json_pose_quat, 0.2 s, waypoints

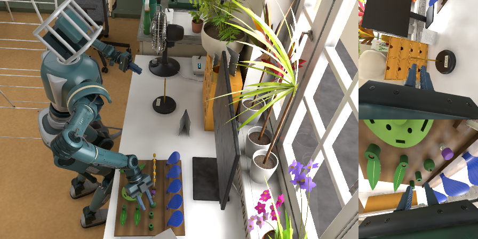R 148 -606 816, 14 -56 -82, 97 24 0, 31. L 402 110 946, 54 -80 -24, -14 20 -97, 11. Base. Camera -127 -1315 2111, 35 61 -71, 89 -44 6
{"right": {"position": [0.148, -0.606, 0.816], "rotation": [0.236, 0.586, 0.753, -0.185], "gripper": 0.031}, "left": {"position": [0.402, 0.110, 0.946], "rotation": [0.180, -0.232, 0.753, -0.589], "gripper": 0.011}, "base": [0.000, 0.000, 0.000]}

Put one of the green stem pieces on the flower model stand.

{"right": {"position": [0.150, -0.613, 0.803]}}
